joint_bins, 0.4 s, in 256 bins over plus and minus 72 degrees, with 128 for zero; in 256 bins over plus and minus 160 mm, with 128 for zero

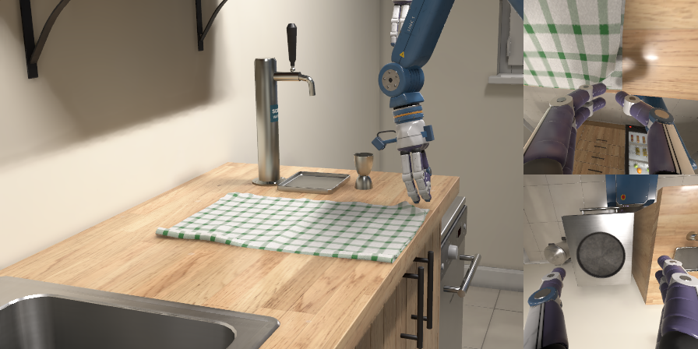R joints 164 1 84 -1 -79 -90, 533 -233 1224, 0 0 -100, 0 100 0, 126, tips 0 -75 146, 12 74 147, -12 74 147. L joints 152 10 128 -29 -39 109, 371 286 948, -23 15 -96, -7 -99 -14, 13, tips 0 15 145, 12 -14 147, -12 -14 147. Torso joints 729. Camera 76 1709 1340, 40 -88 -23, -91 -41 -4

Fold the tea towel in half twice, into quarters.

128 128 128 128 128 128 255 128 128 128 128 128 128 128 128 128 124 133 126 125 128 142 26 128 128 128 128 128 128 128 128 128 128
